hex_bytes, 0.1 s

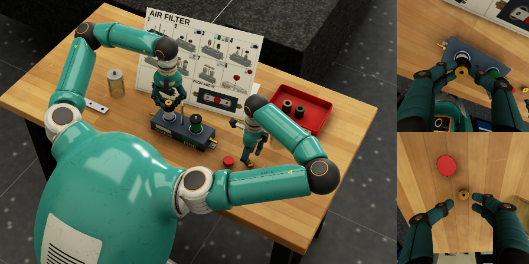R 169 1440 1099, 0 100 0, 50 0 87, 33, tips 0 -25 145, 12 25 147, -12 24 147. L -94 1372 1267, 0 100 0, 100 0 -10, 21, tips 0 19 145, 12 -18 147, -12 -19 146. Base. Camera 2337, 0 77 64, 100 0 0

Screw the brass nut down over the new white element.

800800800800800800BE48008008008008008008008008008067FF8027FE7FE539BD38008178008007DA8008007EE800800800800
